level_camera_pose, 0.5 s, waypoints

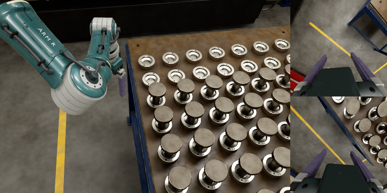R -95 613 493, 0 100 0, 81 0 -58, 80. L -452 588 994, 0 100 0, 81 0 -58, 80. Camera 895, 2 80 59, 100 -3 0
R476653373500600500581500442080 L387647499500600500581500442080

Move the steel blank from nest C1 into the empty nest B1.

R482659377504600505581500441080
